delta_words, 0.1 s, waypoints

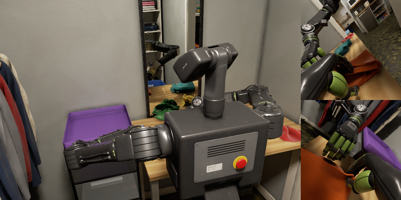R 95 692 1080, -17 98 -3, -97 -17 -18, 4, tips 16 40 123, 21 58 126, 4 58 125, -13 52 122, -27 54 109. L 42 722 976, 37 92 8, -90 38 -21, 40, tips 15 -19 124, 21 -74 125, 4 -74 125, -13 -74 122, -28 -76 109. Base. Camera 1580, -2 40 92, 100 6 0

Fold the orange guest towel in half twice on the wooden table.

R near 1 tipaway 0 close 4t500511496i499489496m500496498r500500500l500500500 L right 29 down 6 away 15 ccw 1 tipleft 3 close 1t500500500i500501500r500500500l500501500 B500500500
